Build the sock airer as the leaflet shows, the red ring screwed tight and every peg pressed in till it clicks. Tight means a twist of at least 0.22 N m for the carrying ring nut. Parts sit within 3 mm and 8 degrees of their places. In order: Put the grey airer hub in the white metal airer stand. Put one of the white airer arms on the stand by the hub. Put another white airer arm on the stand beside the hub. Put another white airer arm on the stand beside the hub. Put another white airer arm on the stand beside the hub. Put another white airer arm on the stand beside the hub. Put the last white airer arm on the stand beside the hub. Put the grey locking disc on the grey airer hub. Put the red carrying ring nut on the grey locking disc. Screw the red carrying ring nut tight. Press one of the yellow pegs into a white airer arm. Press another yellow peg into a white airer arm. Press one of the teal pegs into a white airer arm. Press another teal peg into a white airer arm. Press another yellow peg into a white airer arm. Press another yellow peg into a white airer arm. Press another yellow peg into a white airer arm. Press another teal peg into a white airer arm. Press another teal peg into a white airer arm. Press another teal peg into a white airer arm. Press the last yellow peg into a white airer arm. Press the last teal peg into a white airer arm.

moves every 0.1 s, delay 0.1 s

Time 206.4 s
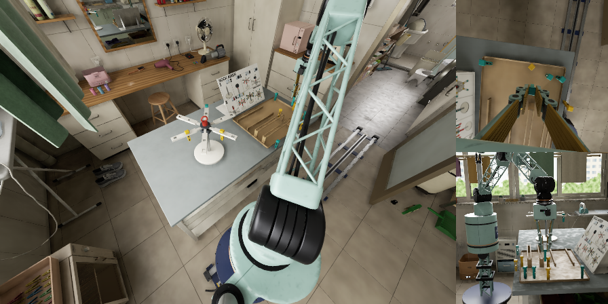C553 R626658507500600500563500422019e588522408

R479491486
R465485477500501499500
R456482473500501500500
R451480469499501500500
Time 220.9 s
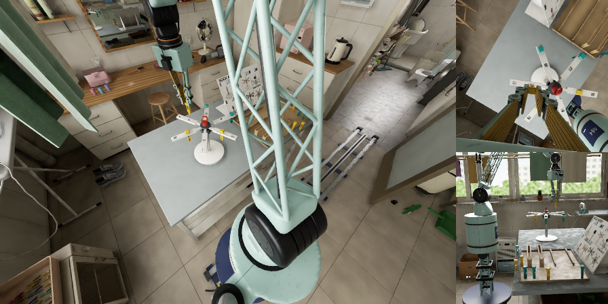C553 R449612417502600503590500456021e498454337

R497518500
R500510500
hold
hold
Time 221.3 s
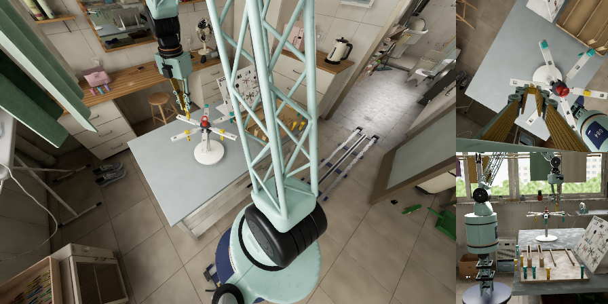C553 R448619417500600502590501456021e495456340

hold
hold
R500504500
R501508500500501501500
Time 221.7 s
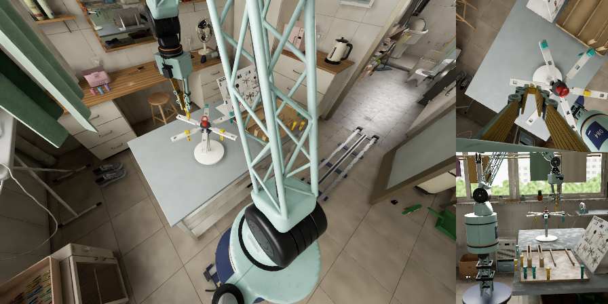C553 R448618417500600502590501456021e495456340

R501509501
R501507501
hold
R499501499
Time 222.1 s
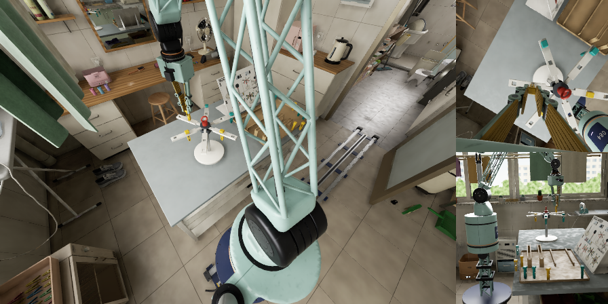C553 R448622417499600502589501455021e495457342

hold
R500500500
R500502501
R500510500
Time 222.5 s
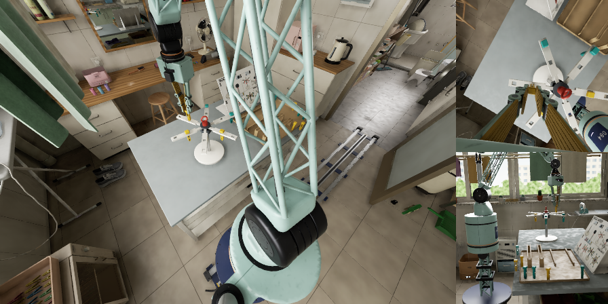C553 R448622417499600502589501455021e494457342

R500519500
R500523500
R500522500
R501517500500501500500
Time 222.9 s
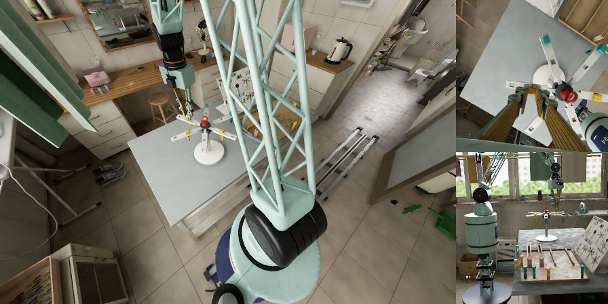C553 R448630417500600502589501455021e492460346

R501512501501502500500
R501509501
R500508500
R500506500500500500500
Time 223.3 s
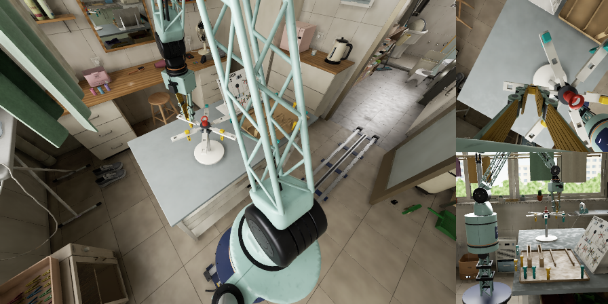C553 R448636417499600502588501453021e490462349

hold
hold
R501502500
R501501500500500500514
R501501500500500500512
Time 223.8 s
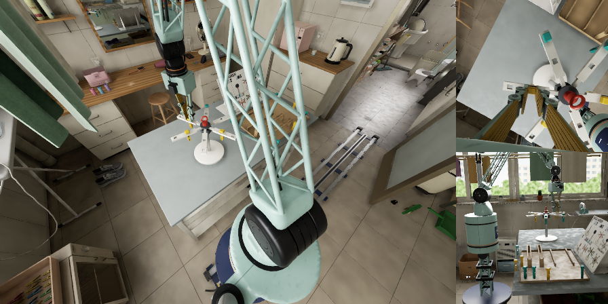C553 R448636417500600502588501453021e489463350

hold
hold
hold
hold
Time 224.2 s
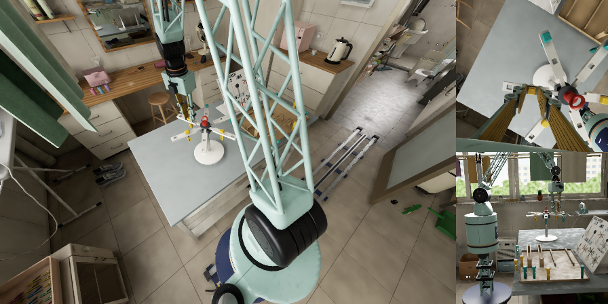C553 R448636417500600502588501453033e489463350

R502489501
R506477502
R519475503500497500500
R532481507500494500504
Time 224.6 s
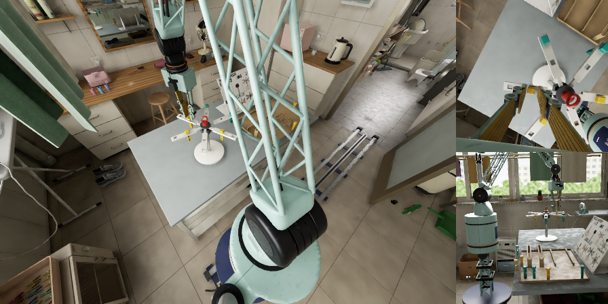C553 R449631418500600502588501453033e492461347

R547490511499492500500
R558495513499491500500
R562499515499491500500
R563499514500491499497
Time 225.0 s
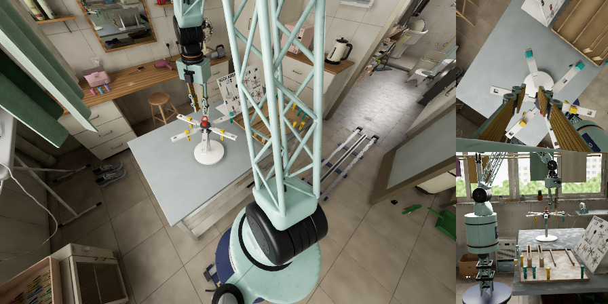C553 R469626422498600502593502464037e504457346

R562499513500490498500
R562499513500490497500
R562500514500491497500
R562501513500491497500
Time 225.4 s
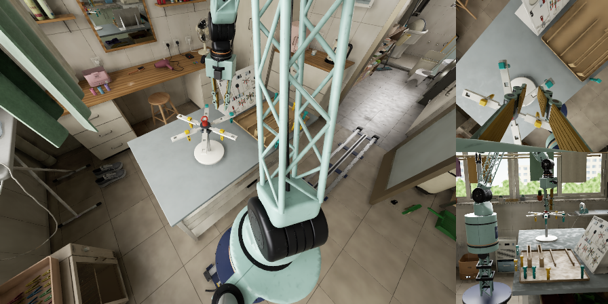C553 R496625429497600501598503479034e518455348

R563503514500490497500
R563505514501490497500
R562508514501490497500
R562510514500490497500
